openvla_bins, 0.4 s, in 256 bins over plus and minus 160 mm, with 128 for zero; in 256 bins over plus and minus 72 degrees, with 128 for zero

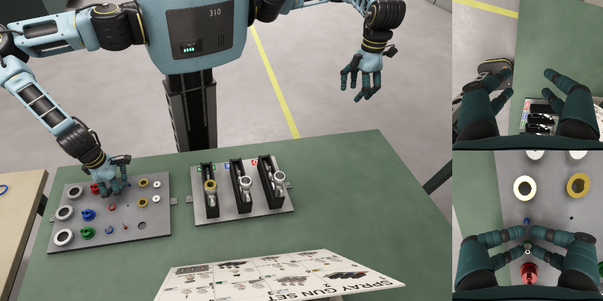R -332 111 827, 20 61 77, 13 76 -64, 4, tips 19 -10 109, 19 10 109, -19 13 111, -19 -14 111. L 403 -185 812, 2 71 71, 31 67 -68, 49, tips 19 33 131, 19 -33 131, -19 -33 131, -19 33 131. Base. Camera 715, 1 -64 -77

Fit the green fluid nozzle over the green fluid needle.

143 104 94 128 128 128 12 128 128 128 128 128 128 128 126 126 128 130 126 128 128 128 128 128 128 113 128 128 128 128 128 128 128 128 128 128 128 128 128 128 128
